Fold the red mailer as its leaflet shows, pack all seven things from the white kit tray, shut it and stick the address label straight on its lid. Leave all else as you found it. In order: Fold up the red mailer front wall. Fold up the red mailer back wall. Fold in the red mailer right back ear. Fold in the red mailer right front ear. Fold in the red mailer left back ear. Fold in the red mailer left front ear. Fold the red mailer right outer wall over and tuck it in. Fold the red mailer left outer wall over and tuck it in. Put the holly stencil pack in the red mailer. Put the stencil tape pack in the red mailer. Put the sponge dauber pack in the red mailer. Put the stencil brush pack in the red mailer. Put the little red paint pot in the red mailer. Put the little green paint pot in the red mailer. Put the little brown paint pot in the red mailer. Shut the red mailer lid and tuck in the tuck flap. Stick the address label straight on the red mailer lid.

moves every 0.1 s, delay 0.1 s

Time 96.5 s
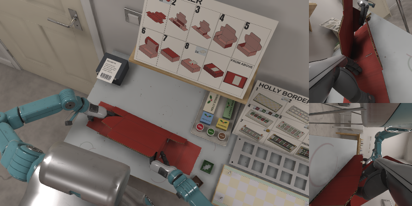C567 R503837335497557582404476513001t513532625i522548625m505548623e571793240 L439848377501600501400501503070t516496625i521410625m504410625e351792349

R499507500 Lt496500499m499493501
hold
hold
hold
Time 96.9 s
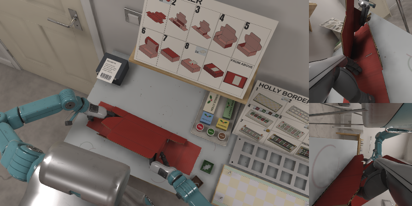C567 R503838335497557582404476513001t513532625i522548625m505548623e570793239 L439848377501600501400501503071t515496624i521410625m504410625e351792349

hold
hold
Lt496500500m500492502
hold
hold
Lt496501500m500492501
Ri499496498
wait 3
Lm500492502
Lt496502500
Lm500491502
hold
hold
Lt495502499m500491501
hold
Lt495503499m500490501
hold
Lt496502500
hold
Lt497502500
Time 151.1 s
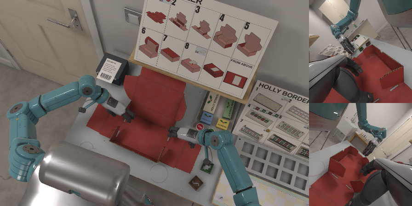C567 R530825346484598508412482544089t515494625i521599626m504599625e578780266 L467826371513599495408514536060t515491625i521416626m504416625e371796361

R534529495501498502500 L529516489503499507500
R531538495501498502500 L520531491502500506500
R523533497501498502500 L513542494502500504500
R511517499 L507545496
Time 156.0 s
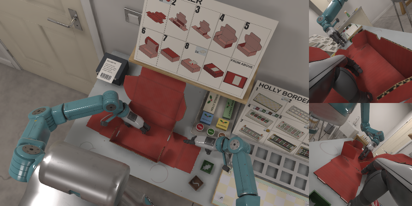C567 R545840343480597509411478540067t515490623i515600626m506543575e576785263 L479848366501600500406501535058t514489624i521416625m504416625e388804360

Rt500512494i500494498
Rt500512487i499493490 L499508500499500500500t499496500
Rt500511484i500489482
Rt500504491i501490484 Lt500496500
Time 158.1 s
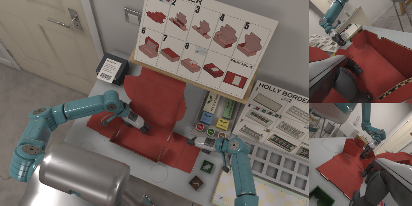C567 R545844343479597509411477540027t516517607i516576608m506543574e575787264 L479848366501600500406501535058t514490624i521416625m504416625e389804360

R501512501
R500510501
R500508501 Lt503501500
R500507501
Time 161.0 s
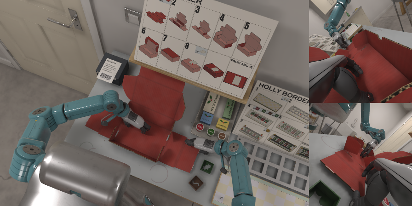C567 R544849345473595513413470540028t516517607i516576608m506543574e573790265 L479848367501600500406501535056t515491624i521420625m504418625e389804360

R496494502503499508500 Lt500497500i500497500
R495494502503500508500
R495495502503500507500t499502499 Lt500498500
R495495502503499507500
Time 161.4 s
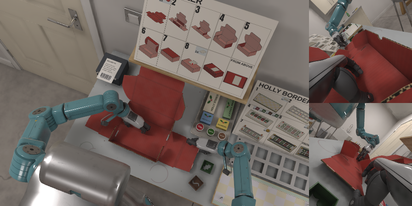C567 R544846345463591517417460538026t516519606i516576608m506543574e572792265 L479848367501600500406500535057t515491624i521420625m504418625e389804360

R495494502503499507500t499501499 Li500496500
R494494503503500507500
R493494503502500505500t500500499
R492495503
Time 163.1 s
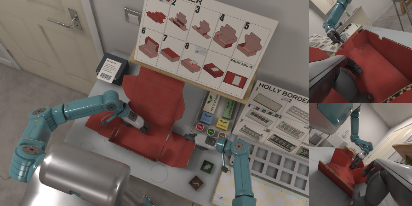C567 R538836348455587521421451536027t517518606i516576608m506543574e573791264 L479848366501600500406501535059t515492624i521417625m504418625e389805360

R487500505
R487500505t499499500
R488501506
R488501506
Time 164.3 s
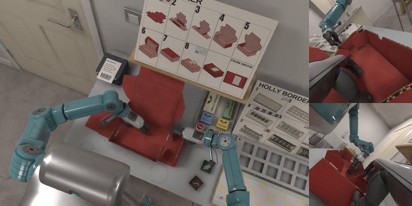C567 R526835353455587521421450535029t515515607i516576608m506543574e571793268 L479848367501600500406501535059t515492624i521417625m504418625e389805360

R493506504t501500500
R494506503
R497504502t501501499
Rt501502499
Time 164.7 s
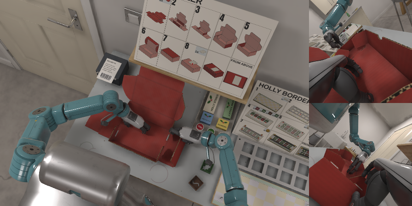C567 R523837354455587521421450536030t516515607i516576608m506543574e570794269 L479848367501600500406501535059t515492624i521417625m504418625e389805360

hold
hold
hold
hold
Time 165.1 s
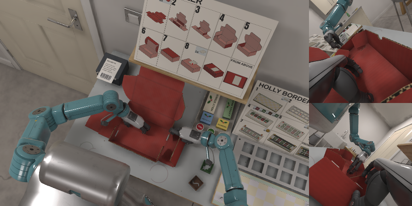C567 R523837354455587521421450535028t516517607i516576608m506543574e569794269 L479848367501600500406501535059t515492624i521417625m504418625e389805360

Rt500501500
R498497502
R495491503
R493487504e503493503
R492487505501500501500
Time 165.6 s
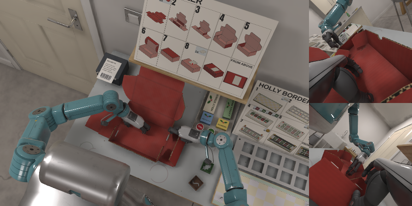C567 R522834354455587521421450535027t516518607i516576608m506543574e570794270 L479848367501600500406501535059t515492624i521417625m504418625e389805360

R491487506501500502500
R489489506501500503500t500500499
R489489506501500503500
R489490505502500504500
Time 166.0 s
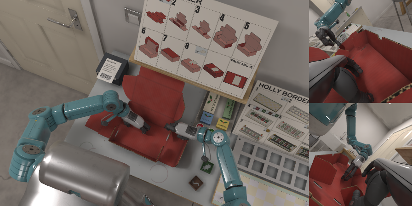C567 R518829356452585522422447535027t517518606i516576608m506543574e570792271 L479848367501600500406501535059t515492624i521417625m504418625e389804360

R489490506502500504500t500499500
R488492506502500504500
R488492507502500505500
R487493506502500505500
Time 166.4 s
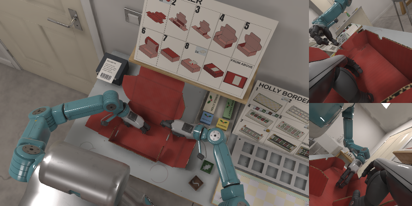C567 R513825359447582524425442533027t517518606i516576608m506543574e569794273 L479848367501600500406501535059t515492624i521417625m504418625e389804360

R487494506502500505500
R487495507502500506500
R487497507502500506500
R487498507502500505500e494506505
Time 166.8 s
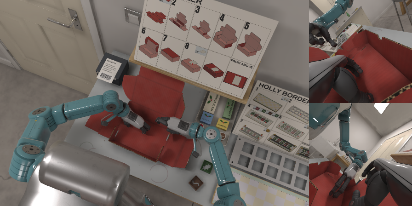C567 R507822361441576526430435531027t517517606i516576608m506543574e566796275 L479848367501600500406501535059t515492624i521417625m504418625e389804360

R487500507502500504500
R488501507502500504500
R488502506502501505500
R489502506502501505500
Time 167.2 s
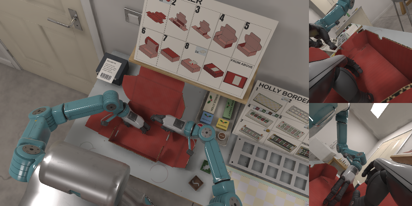C567 R501821364436572529435430529027t517517606i516576608m506543574e563799277 L479848367501600500406501535059t515492624i521417625m504418625e389804360

R492502505502500503500
R496501503
R499501501
hold
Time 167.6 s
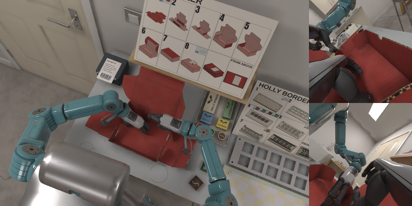C567 R498822365434568530437427528027t517517606i516576608m506543574e560802278 L479848367501600500406501535059t515492624i521417625m504418625e389804360

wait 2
R518495489t499497501i499503500
R536491477t499492509i499508509e520489474
R545492471500500501500t499489514i499513517
R544497471t497485515i500516515
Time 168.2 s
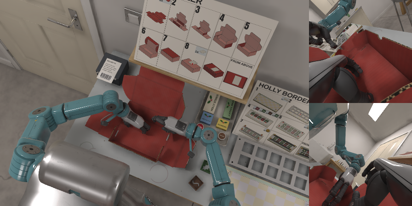C567 R505820361434569530437427528032t516514609i515580610m506543574e564800273 L479848367501600500406501535059t515492624i521416625m504418625e389804360

R543500472t498483509i501513508
R543502472500500501500t501484504i501512501e512488474
R543504471t503491501i500508499
R541505473500500501500t501496500
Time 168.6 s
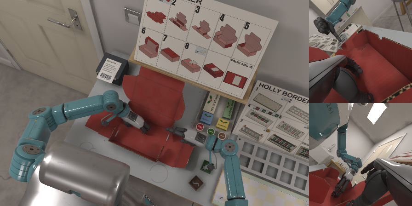C567 R523819348433568531438426528062t514494624i515600625m506543574e570796260 L479848367501600500406501535059t515492624i521416625m504418625e389805360

R525505483500499501500t500499500
R509503495
hold
hold
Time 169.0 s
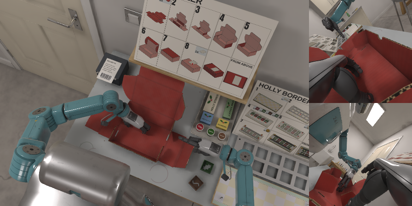C567 R535820341432567531439426527068t516490624i515602625m506543574e572794255 L479848367501600500406501535059t515492624i521416625m504418625e389804360

R500500501
hold
Rt499499500i502502500m500501512
Ri504503500m499510532
Rt500498499i505503499m498538546
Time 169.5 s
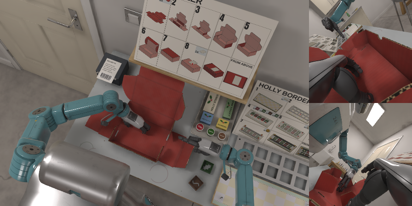C567 R534820341432567531439426527069t515489624i516603625m506543582e572793255 L479848367501600500406501535059t515492624i521416625m504418625e389804360

Ri504502500m498559537
Rm499544519
Rt500499500m500526502
Rm500512499
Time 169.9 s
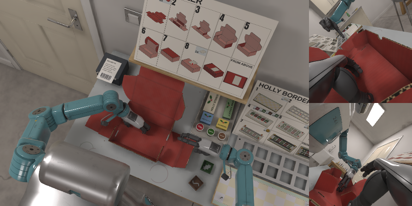C567 R534820341432567531439426527096t515488623i521605624m504597626e572793255 L479848367501600500406501535059t515492624i521416625m504418625e389804360

hold
hold
hold
R504510499
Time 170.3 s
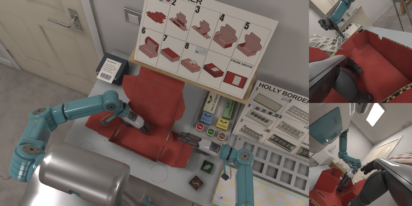C567 R534820341432567531439426527096t515487623i521606624m504606625e572793255 L479848367501600500406501535059t515492624i521416625m504418625e389804360

R508520497
R506526498
R502527501e495508507
R497526503
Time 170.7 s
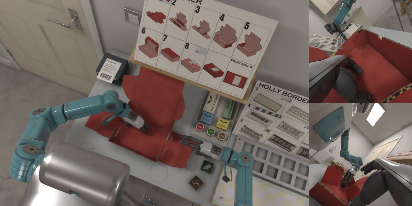C567 R537828340432567531439425527096t515488623i521606624m504606625e570796256 L479848367501600500406501535059t515492624i521416625m504418625e389804360

R492524505
R486519507
R482513509
R479506511
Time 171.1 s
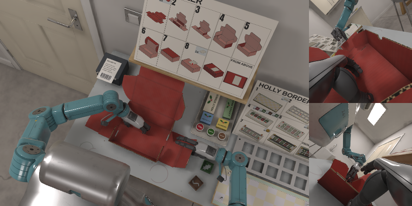C567 R532837342432567531439425527096t515488623i521606624m504606625e567800259 L479848367501600500406501535059t515492624i521416625m504418625e389805361

R478502511
R483500509
R490499505
R493498504
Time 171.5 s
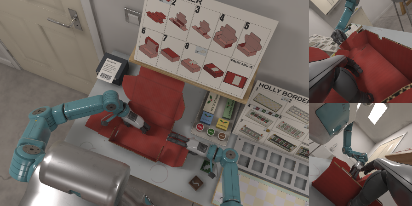C567 R524838346432567530439426527096t515486622i521606624m504606625e565803262 L479848367501600500406501535059t515492624i521416625m504418625e389805361

R492498504t500503501
R490497505
R490497506t500507503e500499503
R489496506t500510504
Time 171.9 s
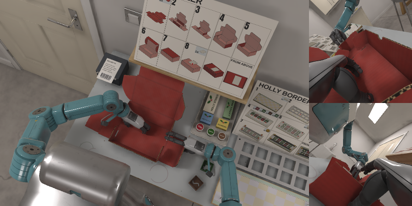C567 R522837347433568530438426528096t515480620i521606624m504606625e564803262 L479848367501600500406501535059t515492624i521417625m504418625e389805360

R489496505t500514505
R491497504t499517506
R493499503t499520507
Rt500522507
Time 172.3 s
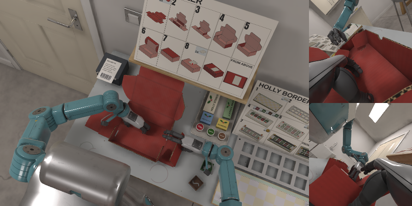C567 R520835348434568530438427528096t515477619i521606624m504606625e565802262 L479848367501600500406501535059t515493624i521417625m504419625e389805360

Rt500524508
Rt500525508
Rt500525507
Rt500525506
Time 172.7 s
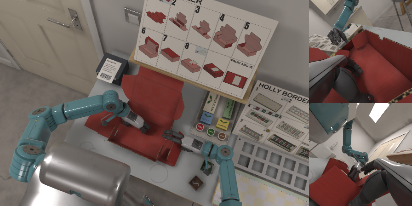C567 R520835348434569530437427528096t515483621i521606624m504606625e565802262 L479848367501600500406501535061t515495624i521418625m504419625e388805360

Rt501525506
hold
hold
Rt501508501
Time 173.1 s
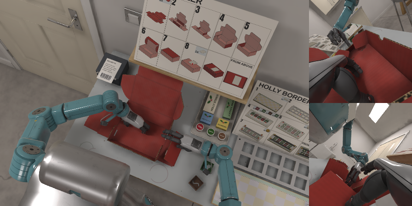C567 R519835348433568530438427528089t515502626i521606624m504606625e565802263 L479848367501600500406501535062t515495624i521417625m504419625e388805360

Rt500501500
Rt500496499
Rt500492499
Rt500490498
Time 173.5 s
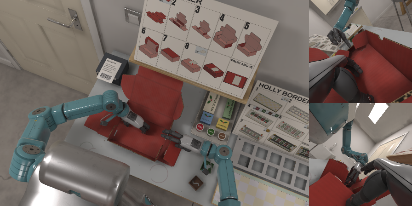C567 R518835348433567530439426527087t515504626i521606624m504606625e564803263 L479848367501600500406501535062t515495624i521417625m504419625e388805360

Rt500488498
Rt500489497
Rt501489497
Rt501491497
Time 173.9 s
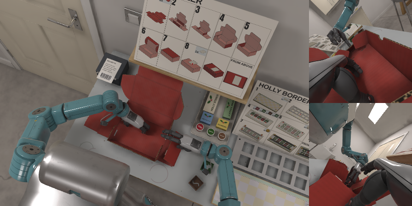C567 R518835348432567531439426527096t515492624i521606624m504606625e564803263 L479848367501600500406501535062t515495624i521417625m504419625e388805360

Rt501493498
Rt500495498
hold
hold
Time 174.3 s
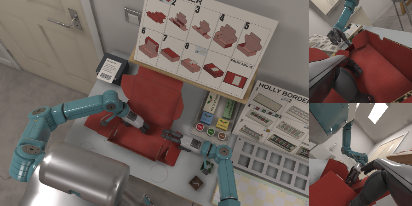C567 R518835348432567531439426527096t515485622i521606624m504606625e564803263 L479848367501600500406501535062t515495624i521417625m504419625e388805360

hold
Rt501500500
R501502500t500501500
R506504498500500499500
R512505495499500498500t500501501
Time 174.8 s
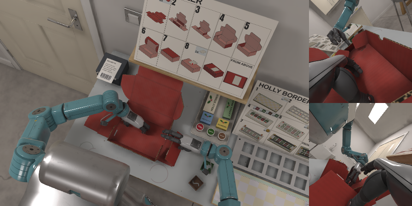C567 R518835348432567531439426527096t515485622i521606624m504606625e564803263 L479848367501600500406501535062t515495624i521417625m504419625e388805360

R516503493498500497500
R516500494497500495500t500501501
R514495495496500492500
R511491496495500489500t500501500
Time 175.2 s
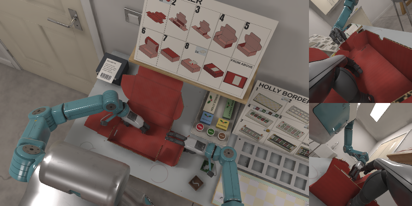C567 R524836346436571529435430529096t515487623i521606624m504606625e567800261 L479848367501600500406501535062t515495624i521417625m504419625e388805360

R508488497494500487500
R505486499493500485500
R501485501493500485500
R498486502494500486500e512477505
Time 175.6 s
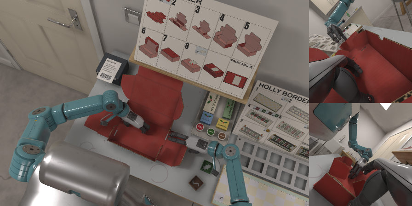C567 R528832344451584522423446534096t515488623i521606624m504606625e572792259 L479848367501600500406501535062t515495624i521417625m504419625e388805360

R498491501496500491500
R500496501
hold
R501500501500500500500
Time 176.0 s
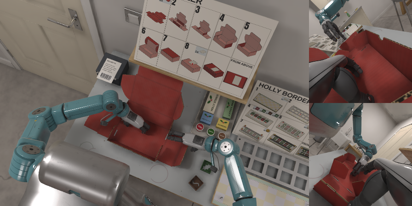C567 R528828344463591517417459537096t515488623i521606624m504606625e576786260 L479848367501600500406501535062t515495624i521417625m504419625e388804360

hold
hold
hold
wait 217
R506502495499500499500t500509502i500493501m500497500
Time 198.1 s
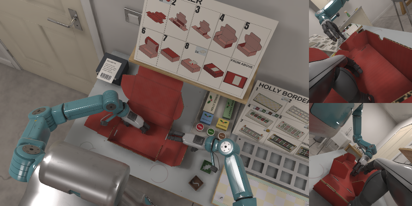C567 R528828344463591517417459537096t515488623i521606624m504606625e576786260 L479848367501600500406501535062t515495624i521417625m504419625e388804360

R511503489499500497500t500514502i500488501m500491500
R512504488499500497500t500517501i500485501m500488500
R510505490498500497500t500512500i500488500m500488500
R507506493498500498500t499511500i500488500m500488500
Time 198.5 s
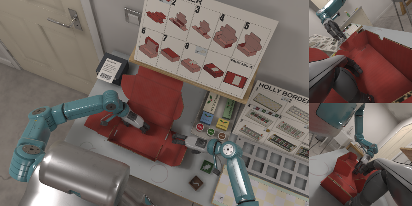C567 R531829340466593516415462538080t516501625i521594625m504598625e577784257 L479848367501600500406501535062t515495624i521417625m504419625e388804360

R504507496499500498500t499512500i500489500m500488500
R501508499t500508500i500488500m500488500
R499510500499500499500i500495500m500488500
R498512501t500503500i500495500m500495500
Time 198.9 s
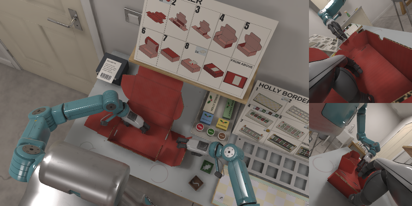C567 R533832338469594515414465538052t515514625i521579626m504583625e577784256 L479848367501600500406501535062t515495624i521417625m504419625e388804360

R497514503m500495500
R494516504t500503500
R492516504i500498500m500498500
R495511502t501510498i500493498m500496499
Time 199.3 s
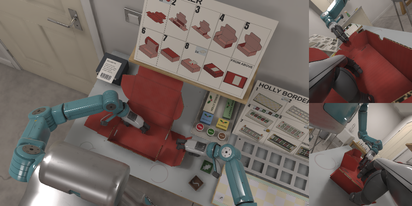C567 R532837339469594514414466539043t515517625i521574625m504575625e576787257 L479848367501600500406501535062t515495624i521417625m504419625e388804360

Rt500502500i500499500m500499500
Ri500502500
hold
Rt500498500m500501500
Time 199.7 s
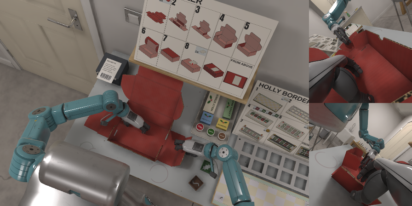C567 R530840339469594514414466539037t515521624i521572625m504573625e575788258 L479848367501600500406501535062t515495624i521417625m504419625e388804360

Rt500505500i500496500m500495500
Rt500505500m500495500
Rt500505500m500495500
Rt500504500i500496500m500495500
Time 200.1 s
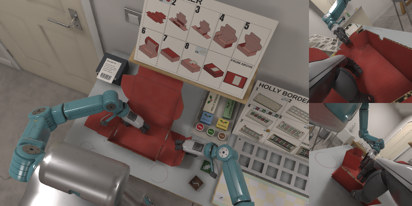C567 R530840339469594514414466539031t515524624i521570625m504570625e575788258 L479848367501600500406501535062t515495624i521417625m504419625e388804360

Rt500504500i500496500m500495500
Rt500504500i500496500m500495500
Rt500504500i500496500m500495500
Rt500504500i500496500m500495500
